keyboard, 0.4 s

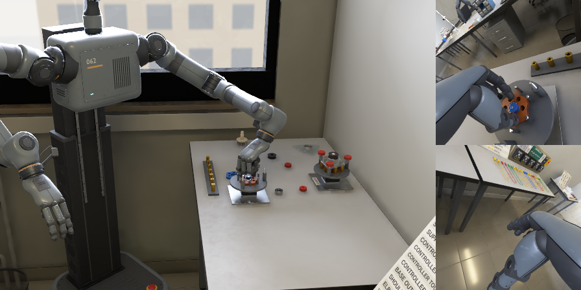R -430 725 1122, 0 100 0, 71 0 -71, 96, tips 17 -13 122, 29 106 123, 6 107 125, -18 107 121. L 122 796 1562, 4 100 0, 78 -4 62, 14, tips 16 -25 124, 25 -67 125, 6 -44 71, -13 -41 63. Base. Camera 883, 1 40 92, 100 -1 0

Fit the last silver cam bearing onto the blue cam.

L> d5 r31 w21 q7 z7 thumb 0 3 -1 index 1 -3 0 middle 0 0 2 ring 0 1 3
